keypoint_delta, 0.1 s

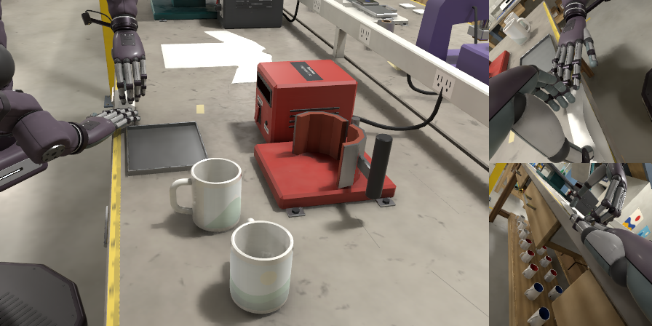R -306 554 967, 17 88 43, 26 -47 85, 32, tips 61 118 83, 27 159 110, 4 171 117, -18 162 111, -41 136 96. L -291 459 1134, -1 100 0, -26 0 96, 70, tips 15 1 140, 21 -85 141, 4 -85 141, -12 -85 136, -28 -88 121. Camera 1366, 1 50 87, 100 -3 0

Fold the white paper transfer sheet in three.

R500504502502495506494511481i500491509m500498502r500500500l500500500 L496500496508500497498499503t500500500i500500500m500500500r500500500l500500500
